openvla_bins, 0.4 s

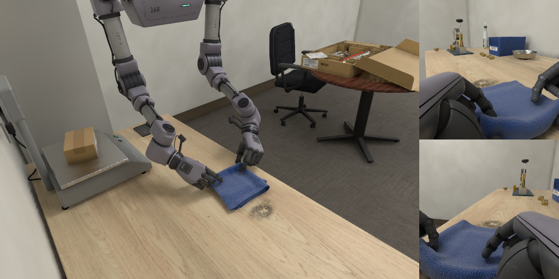R 18 141 988, 68 51 53, 53 17 -83, 20, tips 15 22 124, 23 71 125, 5 44 74, -11 40 66, -27 38 59. L 112 102 1040, -42 91 4, -41 -23 88, 9, tips 15 -31 123, 22 -67 124, 5 -43 72, -11 -40 63, -27 -38 58. Base. Camera 649, -7 -86 -51

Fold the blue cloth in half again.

107 111 122 130 128 132 66 128 126 128 128 130 128 128 128 128 128 128 128 128 128 128 132 100 134 131 126 127 37 128 137 130 128 121 129 128 128 129 128 128 129 128 128 128 128 128 128
